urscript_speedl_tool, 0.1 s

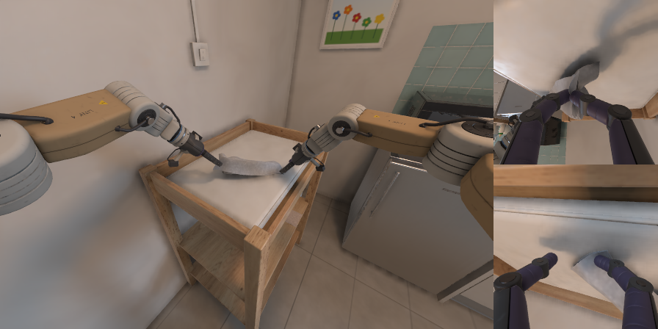R 168 378 568, -26 79 56, -68 26 -69, 46, tips 0 -32 146, 0 31 146. L -104 306 484, 52 77 38, -63 4 78, 0, tips 0 0 142, 0 -11 148. Head -10 33. Camera 1305, 0 55 84, 100 0 0

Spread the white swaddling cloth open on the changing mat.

speedl(in_tool([0.000, 0.000, 0.000, 0.00, 0.00, 0.00]), a=5) # right
rq_move(156) # right
set_thumb([0.000, 0.000, 0.000]) # right
set_index([0.000, 0.000, 0.000]) # right
speedl(in_tool([-0.035, 0.006, -0.011, 0.00, -0.03, -0.10]), a=5) # left
rq_move(255) # left
set_thumb([0.000, 0.000, 0.000]) # left
set_index([0.000, 0.000, 0.000]) # left
set_head([0.00, 0.00])
